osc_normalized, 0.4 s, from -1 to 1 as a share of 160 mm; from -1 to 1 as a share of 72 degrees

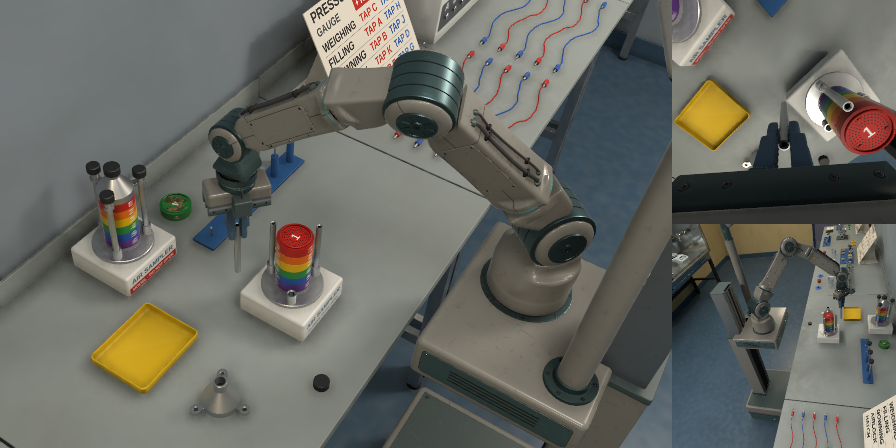R 547 206 219, 0 0 -100, -62 -78 0, 11. Base. Camera -51 996 1249, 32 -63 -71, -85 -52 8

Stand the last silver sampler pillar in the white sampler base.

[-0.289, 0.062, -0.006, -0.002, 0.002, -0.141, 1.00, 0.000, 0.000, 0.000]
